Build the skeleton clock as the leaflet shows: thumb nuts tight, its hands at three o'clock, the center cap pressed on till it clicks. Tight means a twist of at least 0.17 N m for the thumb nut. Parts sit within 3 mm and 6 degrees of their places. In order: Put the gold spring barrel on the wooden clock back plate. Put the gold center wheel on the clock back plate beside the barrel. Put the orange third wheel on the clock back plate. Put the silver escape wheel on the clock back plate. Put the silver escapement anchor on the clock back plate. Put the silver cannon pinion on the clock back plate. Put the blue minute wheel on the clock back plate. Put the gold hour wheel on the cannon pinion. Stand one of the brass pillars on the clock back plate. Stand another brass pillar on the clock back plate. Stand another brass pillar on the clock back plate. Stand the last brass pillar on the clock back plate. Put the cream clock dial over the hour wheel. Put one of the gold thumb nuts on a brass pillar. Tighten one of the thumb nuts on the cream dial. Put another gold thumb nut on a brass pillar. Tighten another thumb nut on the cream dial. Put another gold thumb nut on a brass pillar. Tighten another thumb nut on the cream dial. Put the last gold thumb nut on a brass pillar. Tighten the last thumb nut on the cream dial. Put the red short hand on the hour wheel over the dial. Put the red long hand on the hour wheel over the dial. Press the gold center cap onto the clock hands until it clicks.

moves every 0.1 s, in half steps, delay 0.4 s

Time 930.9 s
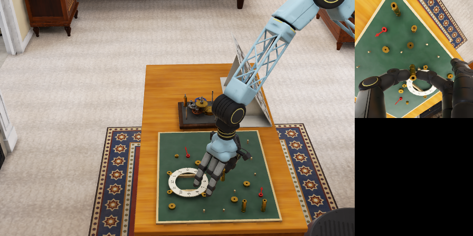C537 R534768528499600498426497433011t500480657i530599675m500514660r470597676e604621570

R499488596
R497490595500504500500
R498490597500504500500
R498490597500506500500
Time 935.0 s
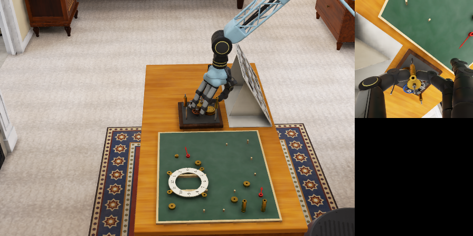C537 R536767627497600497418496443010t500480658i530597675m500513660r470597676e624624623

R498508501
R497508499
R497508499
hold
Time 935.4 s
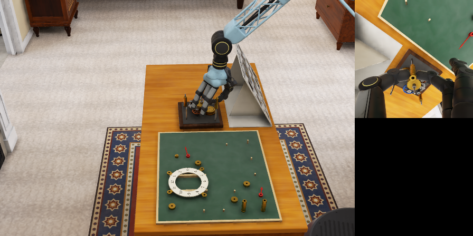C537 R536767627497600497418496443010t500480658i530595676m500513660r470597676e623624623

R498508501
R498508501
R498508501
hold
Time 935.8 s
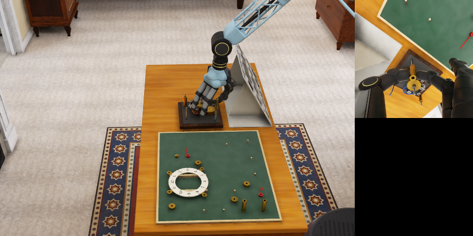C537 R536768627497600497418496443010t500480658i530595676m500513660r470597676e623625623

hold
hold
R496516500
R496528500e503504510
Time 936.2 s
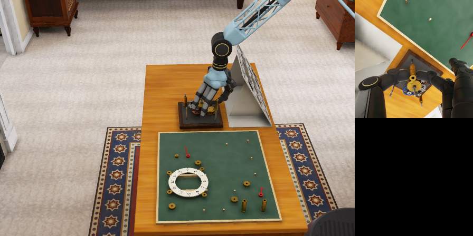C537 R536769627497600497418496443010t500480658i530595676m500513660r470597676e623625623

R496536500e501508509
R497534502
R498536501
R497538499
R498538501
